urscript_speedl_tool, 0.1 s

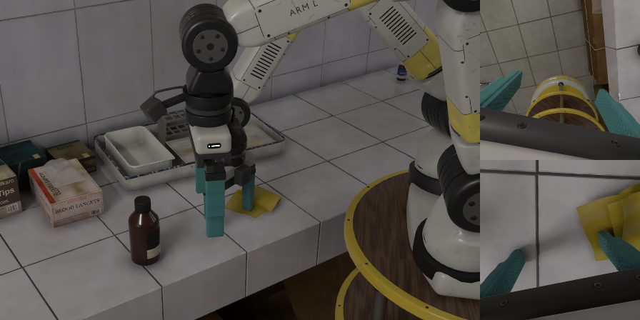R -7 826 1254, 1 100 1, 63 -1 77, 110. L -36 549 862, 0 100 0, -18 0 98, 110. Camera 841, 1 48 88, 100 -2 0

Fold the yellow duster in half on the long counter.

speedl(in_tool([-0.002, -0.001, -0.037, 0.02, -0.03, 0.00]), a=5) # right
rq_move(24) # right
speedl(in_tool([0.000, 0.000, 0.000, 0.00, 0.00, 0.00]), a=5) # left
rq_move(0) # left
